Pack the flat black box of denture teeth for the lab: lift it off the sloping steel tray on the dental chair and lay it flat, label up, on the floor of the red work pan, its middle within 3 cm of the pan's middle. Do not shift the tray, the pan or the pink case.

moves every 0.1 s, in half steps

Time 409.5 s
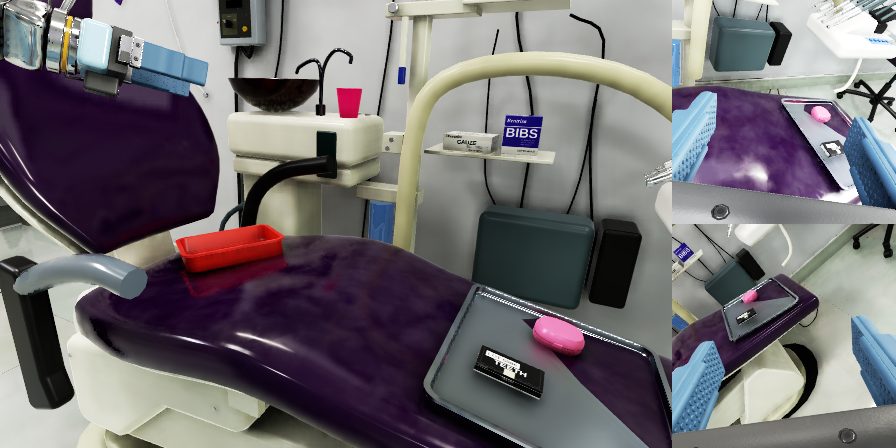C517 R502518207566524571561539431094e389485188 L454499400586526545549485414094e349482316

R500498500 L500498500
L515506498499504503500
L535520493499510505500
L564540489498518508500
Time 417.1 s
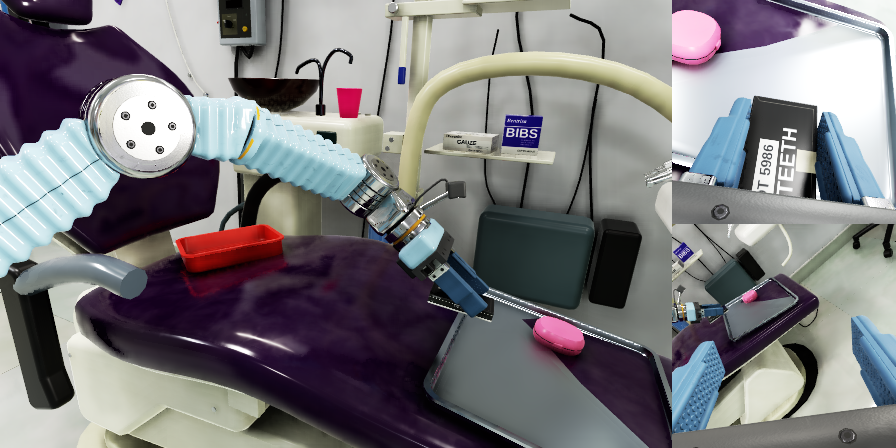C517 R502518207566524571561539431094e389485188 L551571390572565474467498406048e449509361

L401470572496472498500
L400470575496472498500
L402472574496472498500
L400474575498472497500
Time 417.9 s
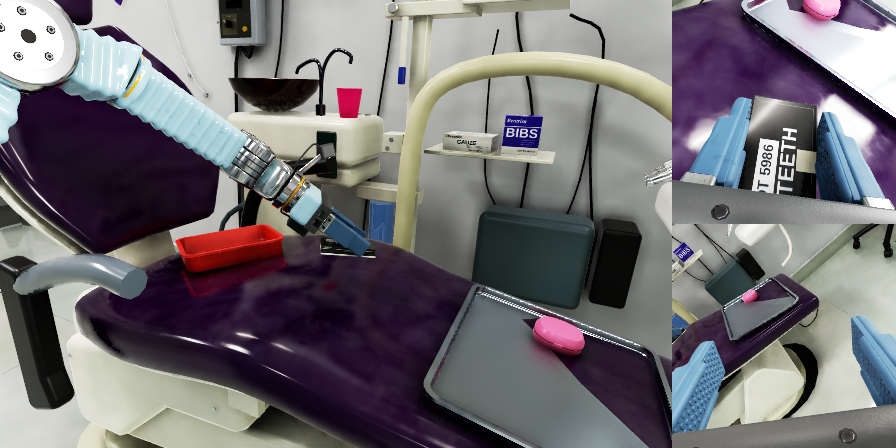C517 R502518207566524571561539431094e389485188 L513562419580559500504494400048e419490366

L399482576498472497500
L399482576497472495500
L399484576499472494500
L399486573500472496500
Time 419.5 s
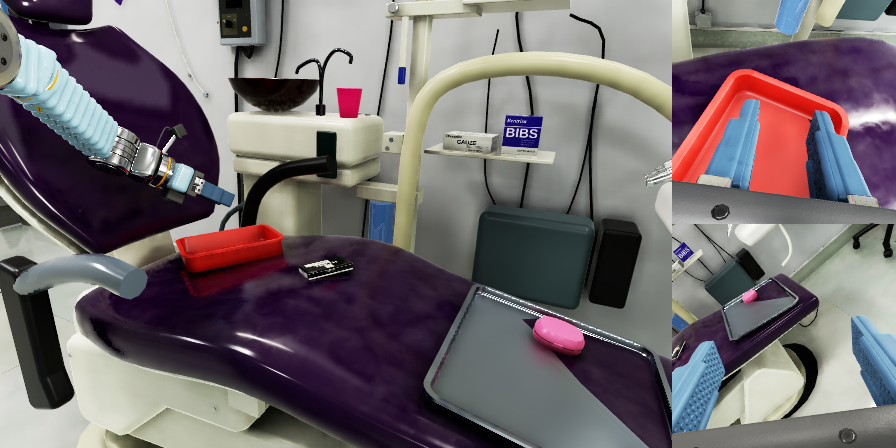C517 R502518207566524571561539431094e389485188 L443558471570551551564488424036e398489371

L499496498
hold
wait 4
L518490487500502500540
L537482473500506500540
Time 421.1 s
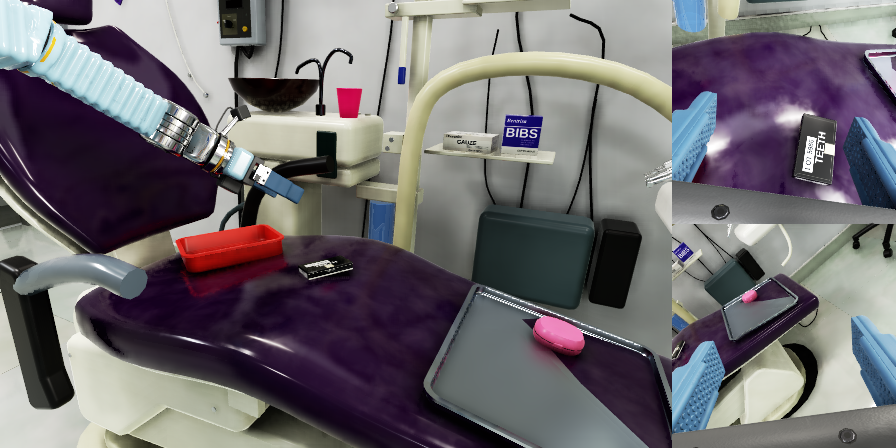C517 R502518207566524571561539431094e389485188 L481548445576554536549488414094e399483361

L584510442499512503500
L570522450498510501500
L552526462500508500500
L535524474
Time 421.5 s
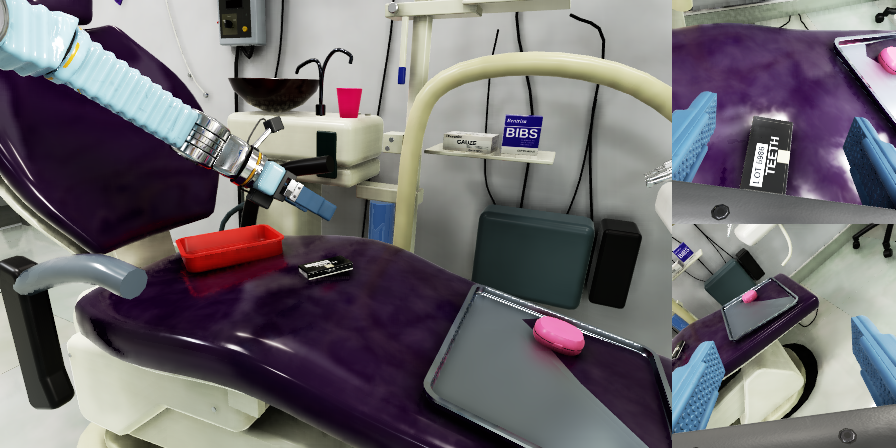C517 R502518207566524571561539431094e389485188 L494553435578555530543488411094e404484362

L518514487500502500500
L504504495
hold
hold
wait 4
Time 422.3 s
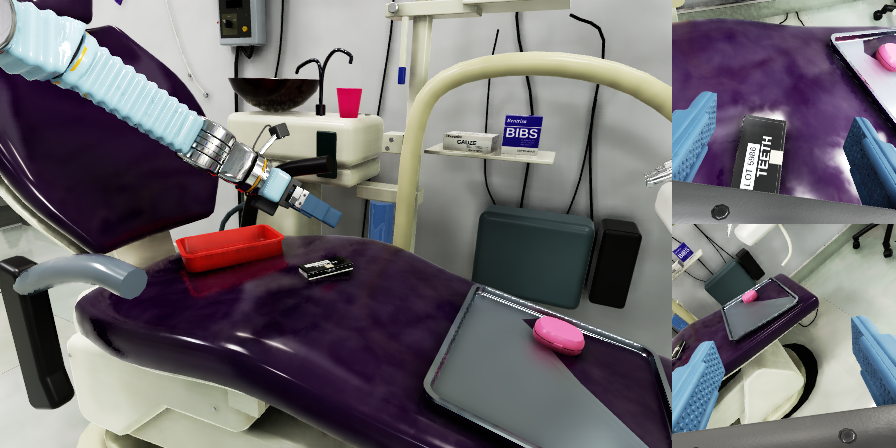C517 R502518207566524571561539431094e389485188 L496555434578555530543488410094e406484362

L498494501
hold
hold
hold
L502516503500500500484
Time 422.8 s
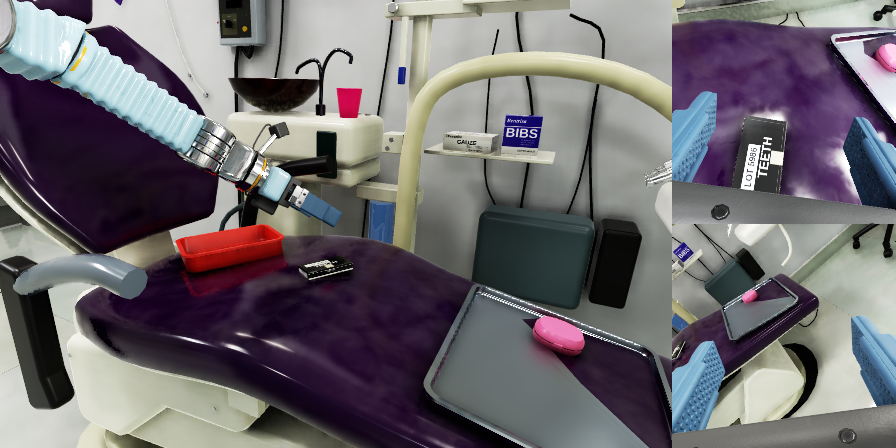C517 R502518207566524571561539431094e389485188 L496554435578555530543488410094e406484362

L507534507e526514512
L511546510
L511544507
L510546508
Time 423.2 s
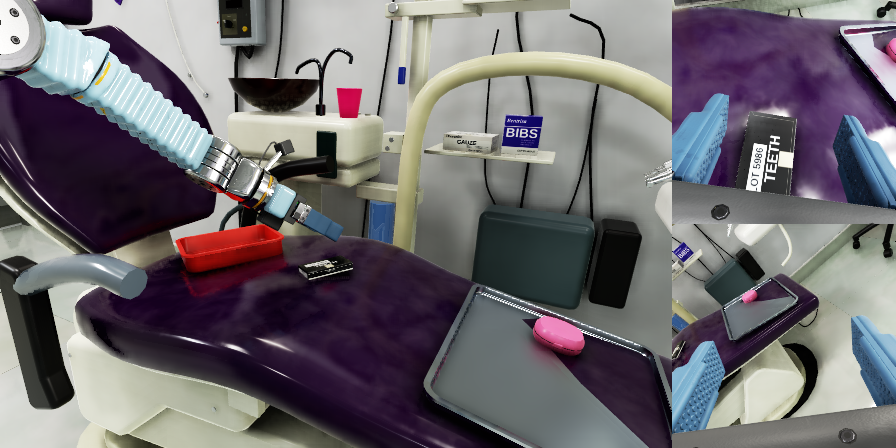C517 R502518207566524571561539431094e389485188 L498563437578555530543488410078e411488366

L513546506
L513544506
L514542503
L513534502
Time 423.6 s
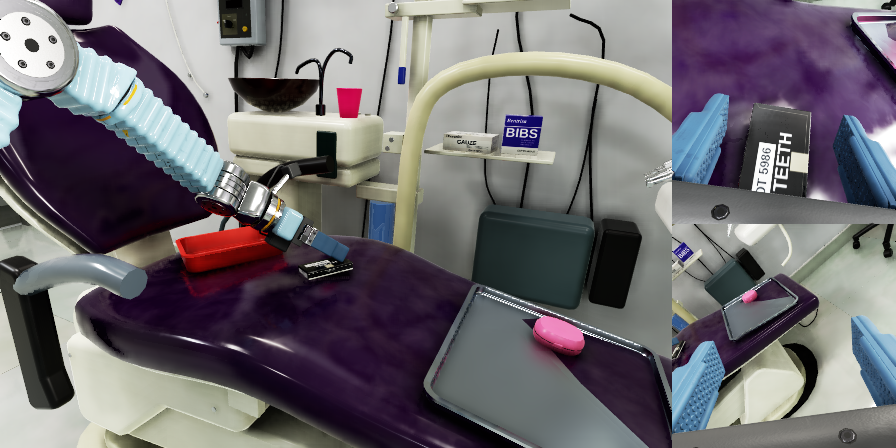C517 R502518207566524571561539431094e389485188 L501573438578555530543488410078e416492370

L510528501
L504514500
hold
hold
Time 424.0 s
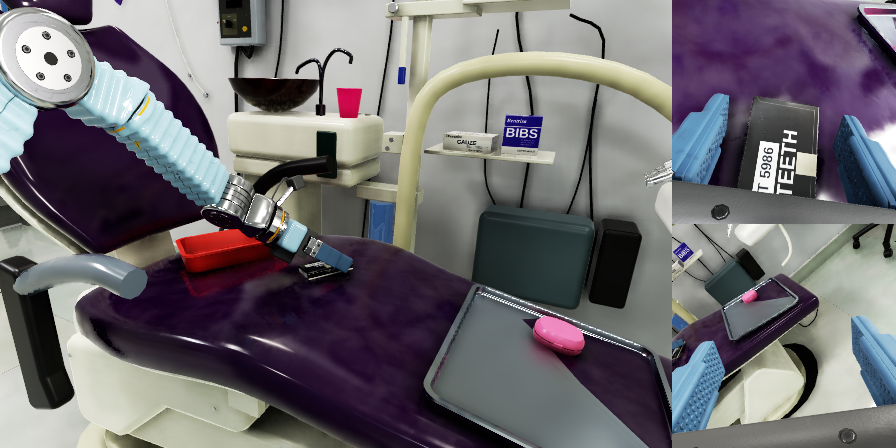C517 R502518207566524571561539431094e389485188 L502577438578555530543488410078e418495371

L499496498500500500460
L500496500500500500460
L500496500500500500466
hold
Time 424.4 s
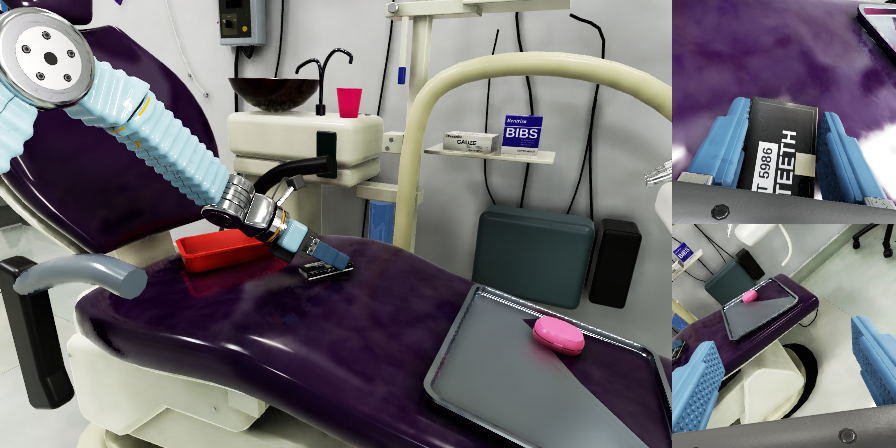C517 R502518207566524571561539431094e389485188 L502577438578555530543488410049e418495371

hold
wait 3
L497484499
L496470500
L495460503
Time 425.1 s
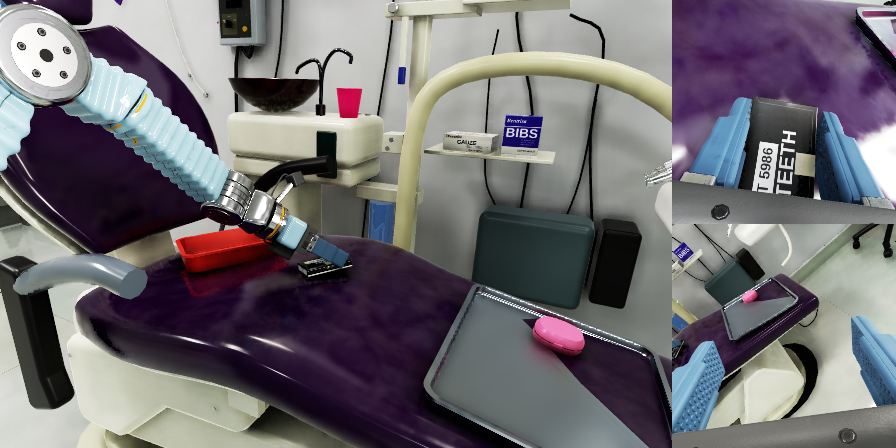C517 R502518207566524571561539431094e389485188 L502575438578555530543488410048e417494371

L493460504
L492462502
L490462503
L491462505
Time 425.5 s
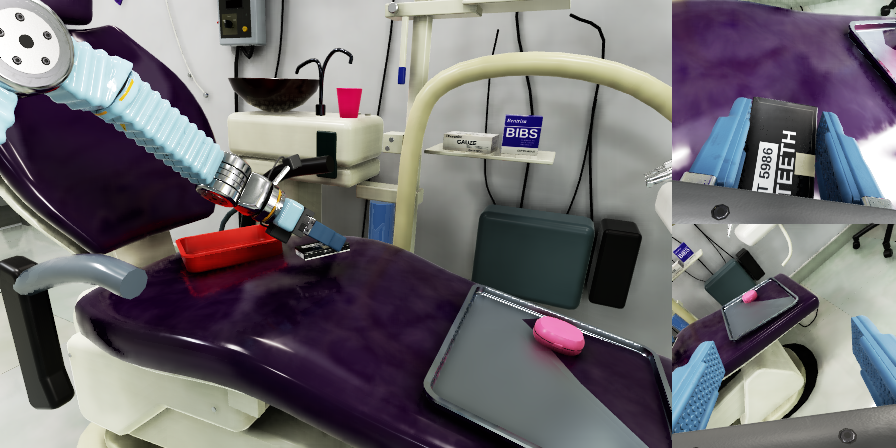C517 R502518207566524571561539431094e389485188 L501568439578555530543488410048e415491368

L491462505
L490462506
L490466506
L493476504
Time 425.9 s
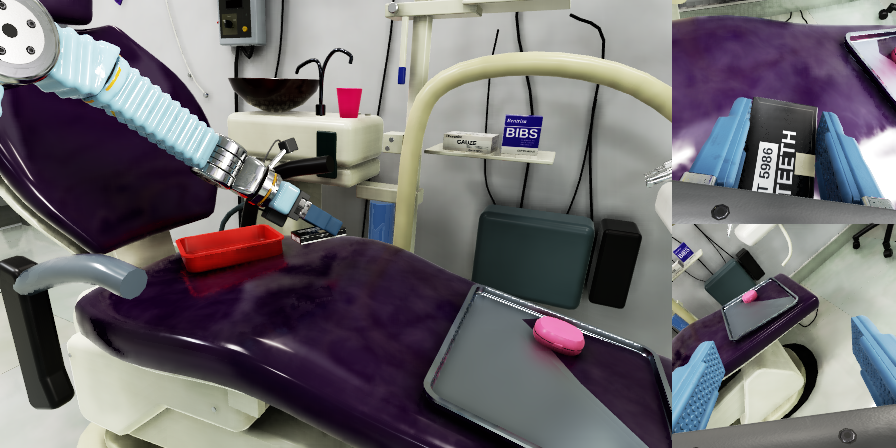C517 R502518207566524571561539431094e389485188 L499562440578555530543488410048e412489366

hold
L499496498
hold
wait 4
L501498497
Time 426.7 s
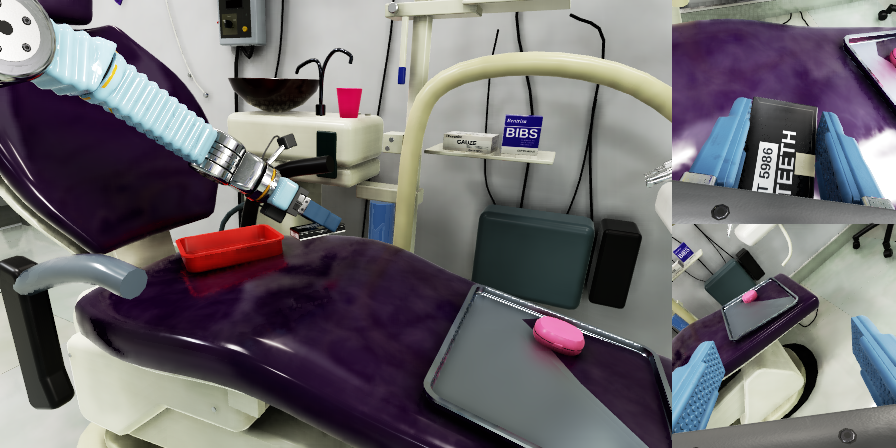C517 R502518207566524571561539431094e389485188 L498560440578555530543488410048e412488366

hold
hold
hold
L478492511500496500500
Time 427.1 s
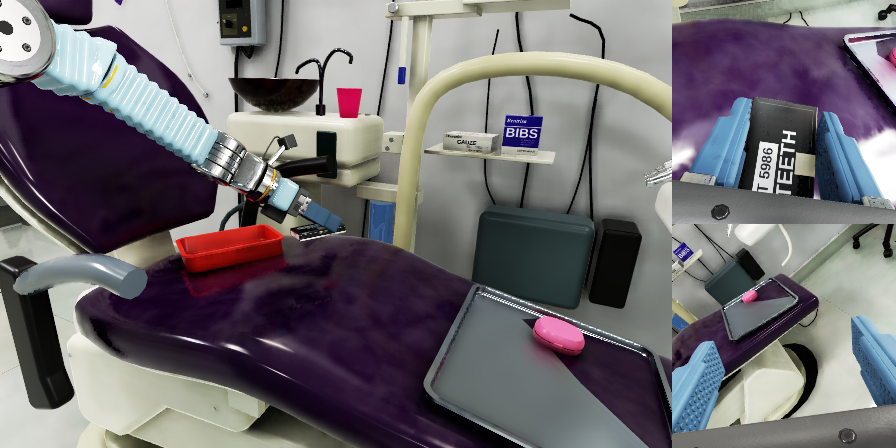C517 R502518207566524571561539431094e389485188 L499560440578555530543488410048e412488366

L457488522498494501500
L434486533498492501500
L422486538499492503500
L408486545499490503500
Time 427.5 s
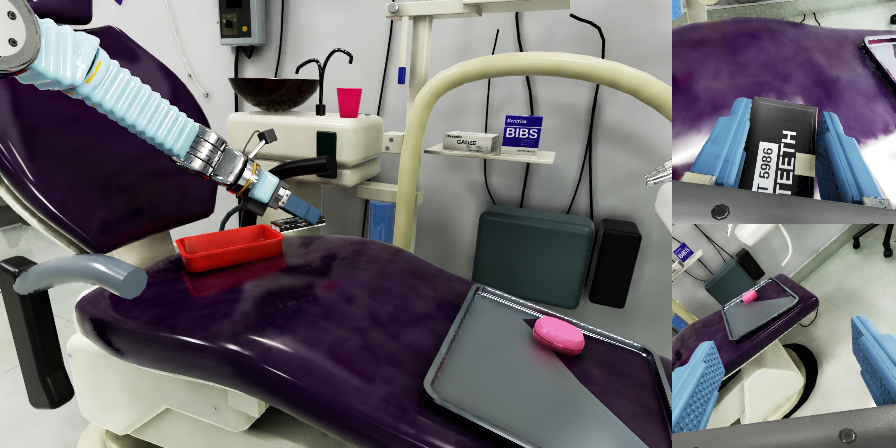C517 R502518207566524571561539431094e389485188 L487558446576556533548488413048e407487366

L403486548498488501500
L397488551498486501500
L397490551498486501500
L395492550498488501500
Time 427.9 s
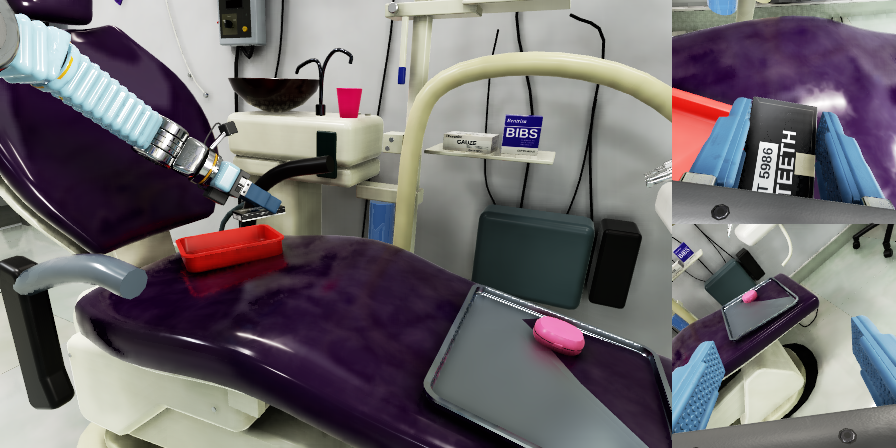C517 R502518207566524571561539431094e389485188 L466556457572557539555487418048e402486366

L399494550498488501500
L410498545499488503500
L421500539499490503500
L438498529498492501500
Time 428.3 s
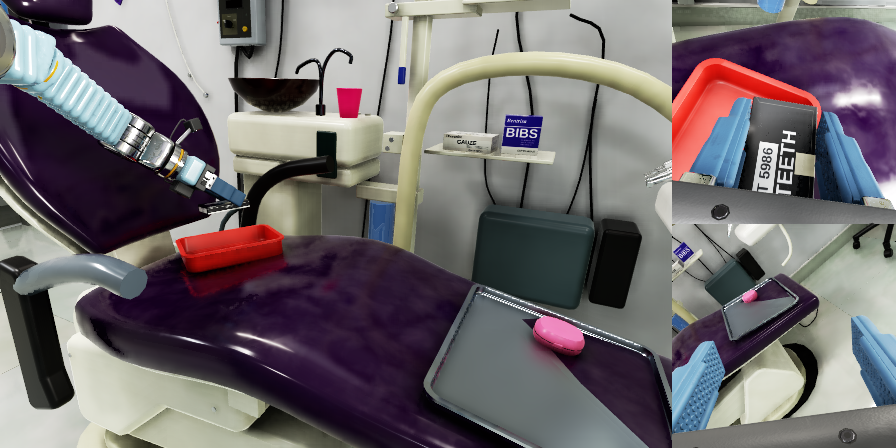C517 R502518207566524571561539431094e389485188 L447556466568559544562487422048e399488369

L454496521500494500500
L477498512
L490498503
hold
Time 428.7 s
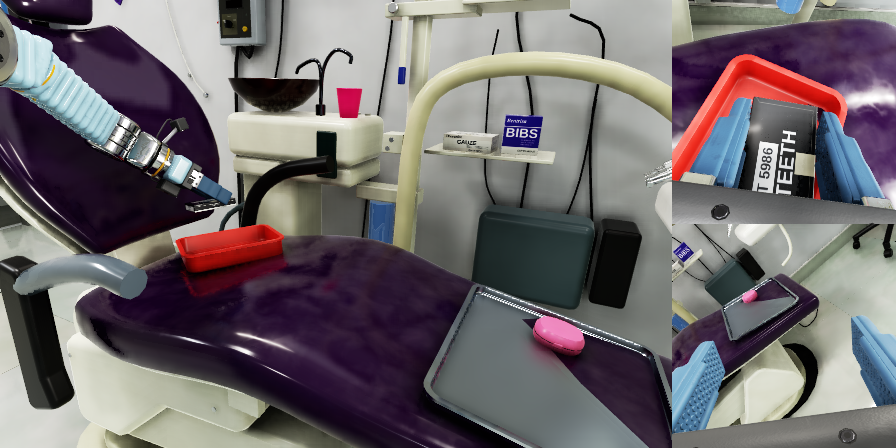C517 R502518207566524571561539431094e389485188 L441557469566559546564487424048e398489370

hold
L506512506500496500500
L511530514500494500500
L517546520500492500500
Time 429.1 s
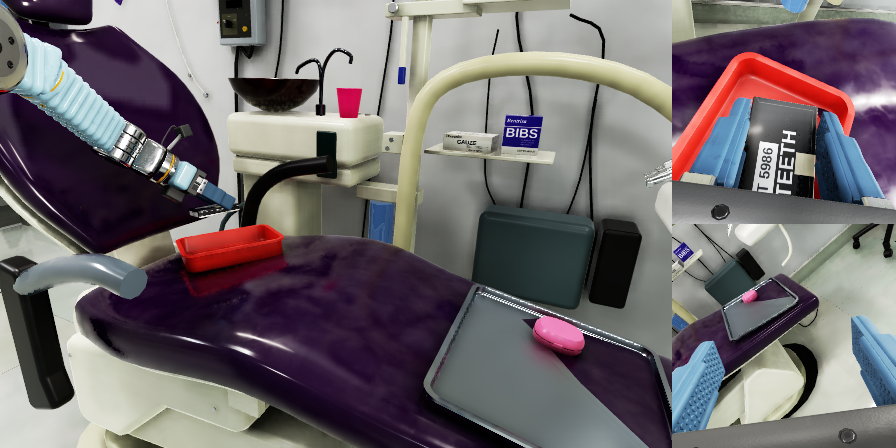C517 R502518207566524571561539431094e389485188 L442560471566559547565487426048e400490371

L517548520500492500500
L516552518498492501500
L514552515501494502500
L513556511501496502500
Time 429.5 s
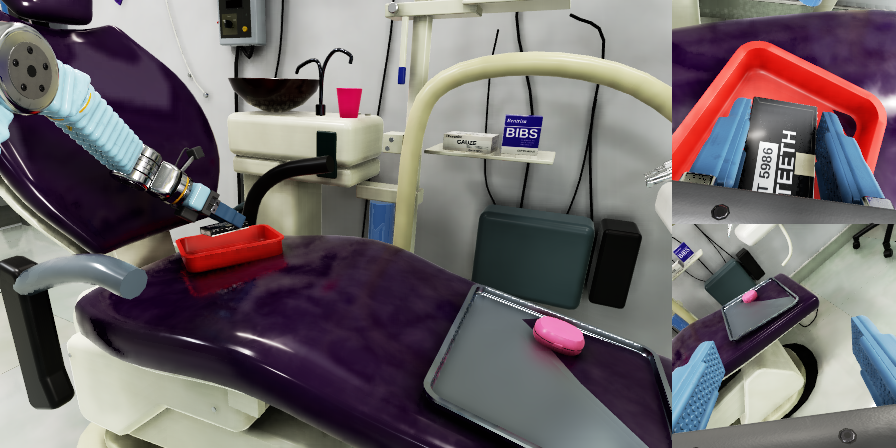C517 R502518207566524571561539431094e389485188 L446573475562560550569487429048e404495377

L510556505500496500500
L508546502
L506536499
L505528497
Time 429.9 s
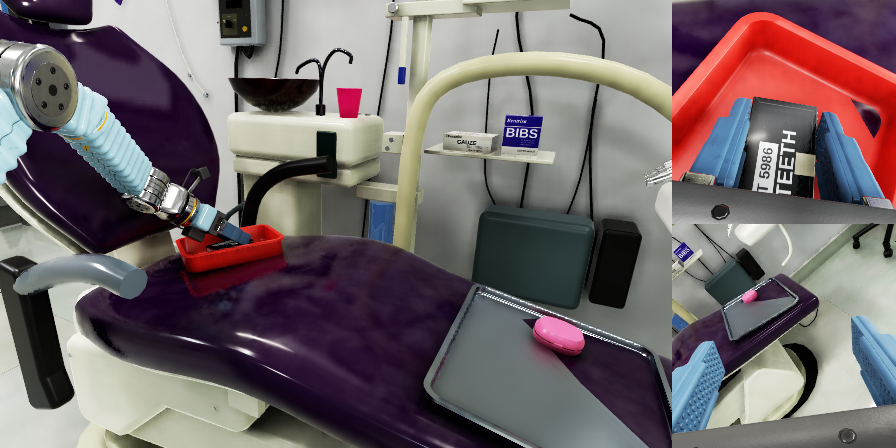C517 R502518207566524571561539431094e389485188 L448582476562560551570487430048e407500381

L501520497
L499510498
hold
hold
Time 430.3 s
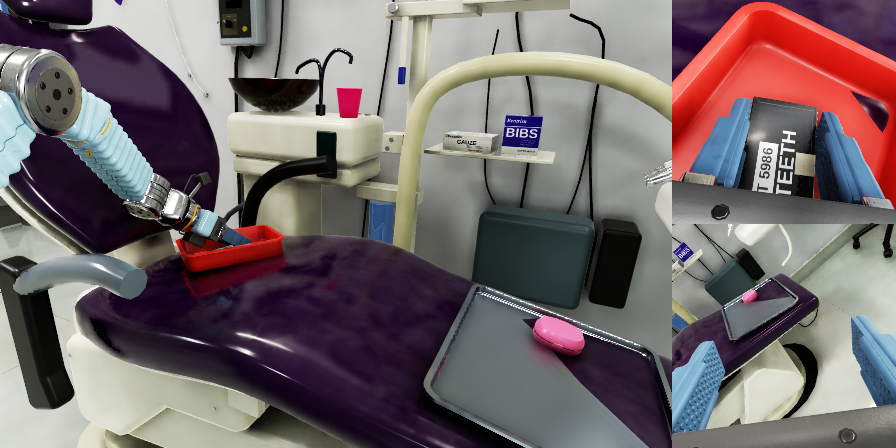C517 R502518207566524571561539431094e389485188 L448585476562560551570487430048e407501382

L501500497500500500522
hold
hold
hold
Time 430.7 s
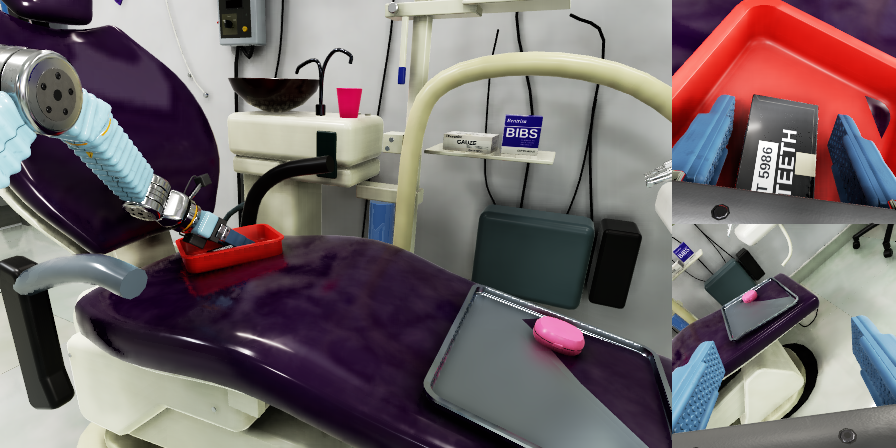C517 R502518207566524571561539431094e389485188 L448585476562560551570487430070e407502382

L497492499
L495478499
L491460496500500500524
L489440493
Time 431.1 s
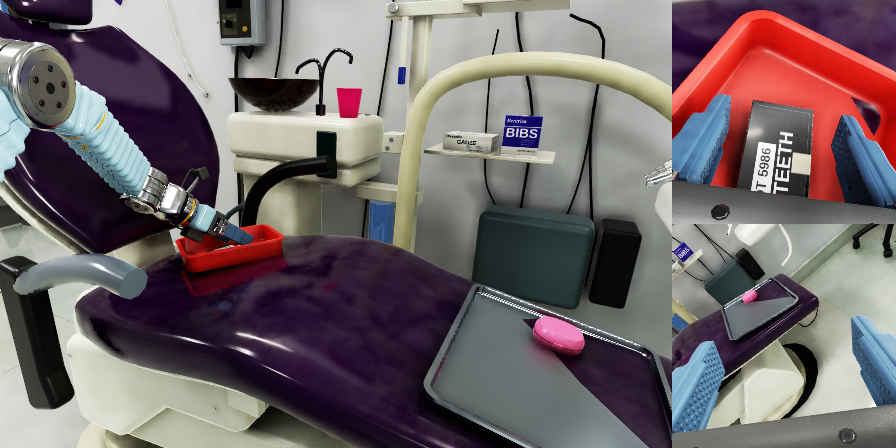C517 R502518207566524571561539431094e389485188 L447580475562560551570487430082e406500381

L482428490
L482426485
L480426482
L479426480
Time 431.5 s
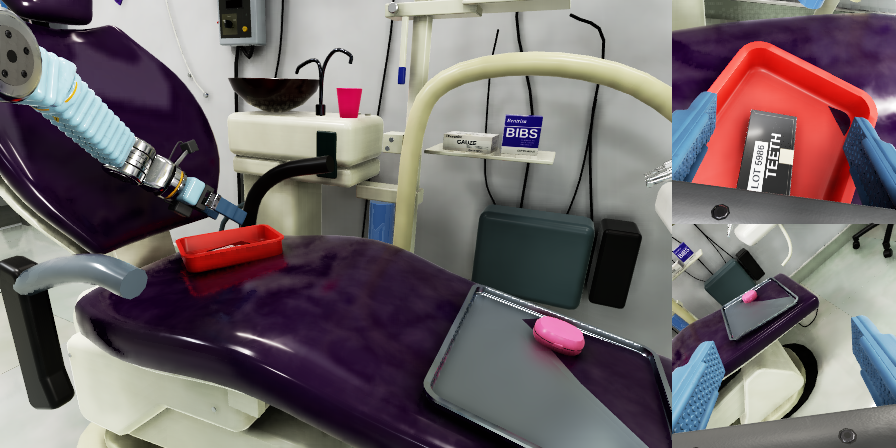C517 R502518207566524571561539431094e389485188 L443566472562560551570487430094e402492374

L480428479
L481436481
L486448485
L492468491
